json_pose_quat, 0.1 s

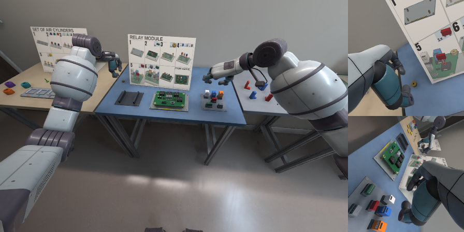R 766 -194 130, 50 -1 -86, 12 99 6, 17, tips 24 31 133, 26 84 135, 9 54 93. L 923 395 80, 6 1 -100, -100 -1 -7, 18, tips 24 -31 133, 26 -85 135, 8 -54 93. Base. Camera 228 3 493, 64 2 -77, 4 -100 0
{"right": {"position": [0.766, -0.194, 0.130], "rotation": [0.260, 0.064, 0.963, 0.012], "gripper": 0.017, "thumb": [0.024, 0.031, 0.133], "index": [0.026, 0.084, 0.135], "middle": [0.009, 0.054, 0.093]}, "left": {"position": [0.923, 0.395, 0.080], "rotation": [0.028, -0.710, 0.703, -0.018], "gripper": 0.018, "thumb": [0.024, -0.031, 0.133], "index": [0.026, -0.085, 0.135], "middle": [0.008, -0.054, 0.093]}, "base": [0.000, 0.000, 0.000]}

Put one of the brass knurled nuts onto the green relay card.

{"right": {"position": [0.766, -0.194, 0.129], "rotation": [0.260, 0.064, 0.963, 0.013], "gripper": 0.018, "index": [0.026, 0.085, 0.135], "middle": [0.008, 0.054, 0.093]}, "left": {"position": [0.940, 0.411, 0.065], "rotation": [0.016, -0.741, 0.672, -0.018], "gripper": 0.017, "thumb": [0.024, -0.032, 0.133], "index": [0.025, -0.085, 0.134], "middle": [0.008, -0.054, 0.094]}}
